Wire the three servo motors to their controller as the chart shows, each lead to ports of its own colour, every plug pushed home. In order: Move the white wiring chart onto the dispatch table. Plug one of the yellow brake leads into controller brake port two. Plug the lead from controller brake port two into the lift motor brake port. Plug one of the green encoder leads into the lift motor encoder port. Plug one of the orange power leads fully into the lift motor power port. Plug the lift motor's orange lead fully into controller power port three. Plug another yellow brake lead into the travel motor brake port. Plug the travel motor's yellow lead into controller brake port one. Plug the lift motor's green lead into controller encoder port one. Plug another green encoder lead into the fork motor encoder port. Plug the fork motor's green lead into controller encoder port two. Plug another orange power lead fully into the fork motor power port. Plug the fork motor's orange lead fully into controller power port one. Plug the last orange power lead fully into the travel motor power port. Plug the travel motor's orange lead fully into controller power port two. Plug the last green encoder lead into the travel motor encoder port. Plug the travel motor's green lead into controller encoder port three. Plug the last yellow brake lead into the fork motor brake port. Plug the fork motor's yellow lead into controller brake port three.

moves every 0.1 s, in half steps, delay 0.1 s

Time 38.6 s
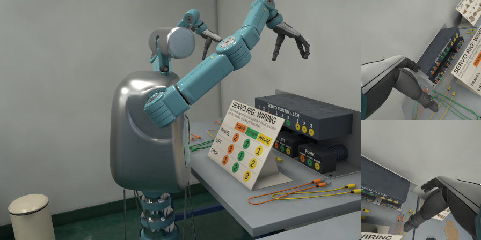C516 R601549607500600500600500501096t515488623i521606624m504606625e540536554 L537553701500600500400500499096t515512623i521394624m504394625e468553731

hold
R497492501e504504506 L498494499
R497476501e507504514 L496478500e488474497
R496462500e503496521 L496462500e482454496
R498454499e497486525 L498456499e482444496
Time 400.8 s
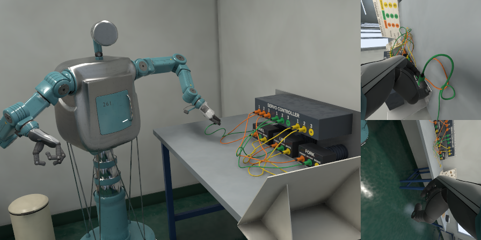C516 R373624550506586449594512532012t517528607i518566608m506544574e307609611 L541647727564570531467488594004t518467606i518441608m507455562e488569795

L533522439
L533522439i501506497
L533522439
L533522439
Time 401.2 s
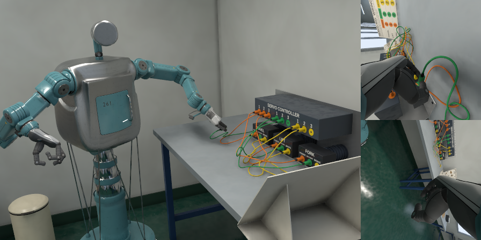C516 R373624550506586449594512532012t517528607i518566608m506544574e307609611 L548652714563570532467487594004t518467606i518441608m507455562e492585787

L535522439t499495497i501507496
L536522442t500494497i502508496
L539522447t500493496i502509495
L550520467t500492496i502510495
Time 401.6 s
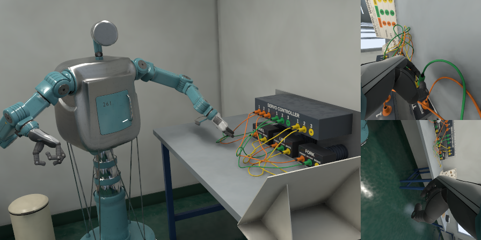C516 R373624550506586449594512532012t517528607i518566608m506544574e307609611 L555657701563570532467487594004t518467606i519441608m507455562e495597775

L562518489t501491495i502511494
L569516506
L569514512
L568512516
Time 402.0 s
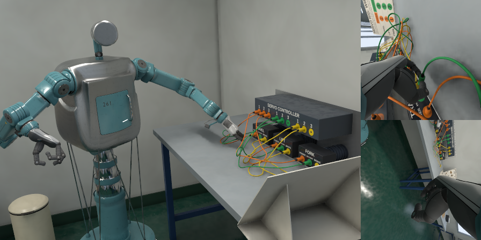C516 R373624550506586449594512532012t517528607i518566608m506544574e307609611 L568661699563570532467487594004t518467606i520441608m507455562e497601767

L568512518
L561508518
L551506517
L528502511t501492497i500509495
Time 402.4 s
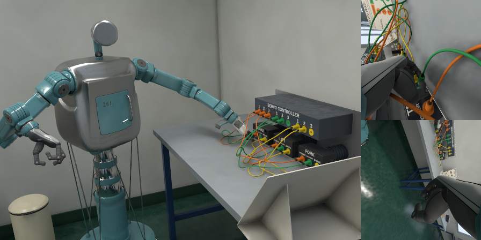C516 R373624550506586449594512532012t517528607i518566608m506544574e307609611 L582663703563570532467487594004t518467606i520441608m507455562e499601761

Lt500496498i499506497
Lt500497498i499505497
L500500500
hold
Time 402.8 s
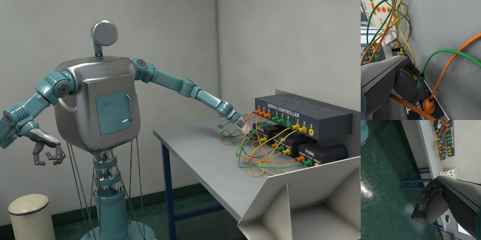C516 R373624550506586449594512532012t517528607i518566608m506544574e307609611 L584663704564570532467487594004t518467606i518441608m507455562e500600759

L502500501
L511502503498506508500
L521502506496510513500
L527500508495506509500t500496498i501506497
L521500506t500497498
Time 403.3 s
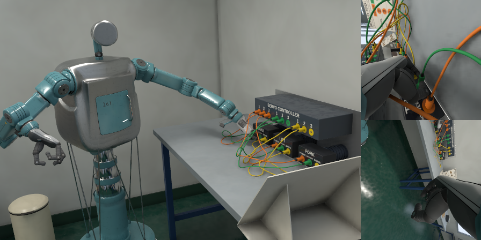C516 R373624550506586449594512532012t517528607i518566608m506544574e307609611 L586664704561574528471487595004t518467606i518441608m507455562e501598758

L511500503499500502500
Lt500495498i501506497
Lt500494497i501507496
Lt500493497i502508496
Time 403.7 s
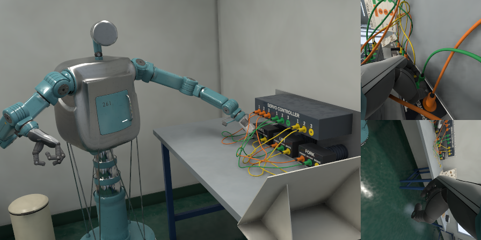C516 R373624550507586449594512532012t517528607i518566608m506544574e306609611 L589664705560575527473488595004t518467606i518441608m507455562e502597756

L506500502500500500500t500490495i502511494m500500501
L509500505499504502500t501485492i503515491
L513498506499508502500t501484491i503516490e508486494
L515498507502508501500
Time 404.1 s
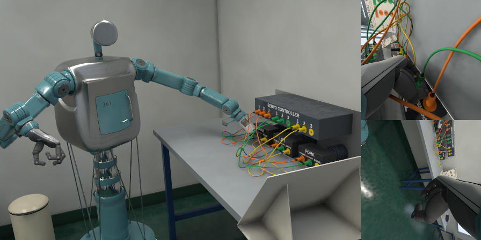C516 R373624550507586449594512532012t517528607i518566608m506544574e307609611 L589664705561575525475488596004t519467606i518441608m507455563e502597756

L517498507500508500500
L515498507m500500499
L512498508500502500500
hold
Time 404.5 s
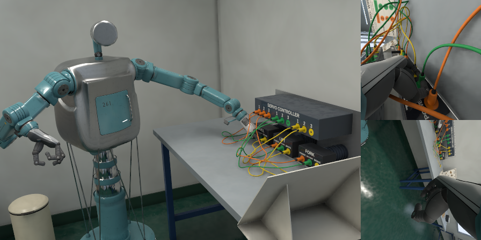C516 R372624550507586449594512532012t517528607i518566608m506544574e306609611 L590664705562576521481488597004t521467606i519442607m507455563e503595755

hold
L512498508
L516496509500500500500
hold
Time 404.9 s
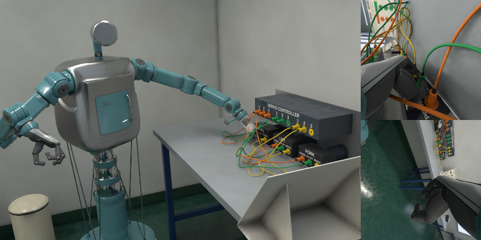C516 R373624550507586449594512532012t517528607i518566608m506544574e306609611 L590664705562576521482488598004t522467606i519442607m507455562e503595755

hold
hold
hold
L505500504t499491496i501508496
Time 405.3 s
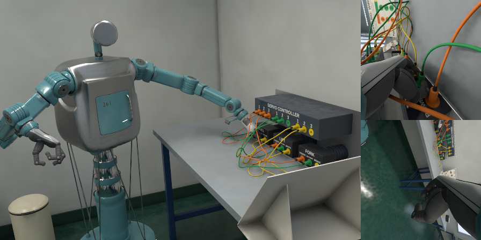C516 R373624550507586449594512532012t517528607i518566608m506544574e307609611 L591663705562576520482488598004t522467606i519442607m507455562e503595754

L502500501t500500499i500501500
Lt500501500i500499500
Lt500502500i500498500
Lt500503500i500498500
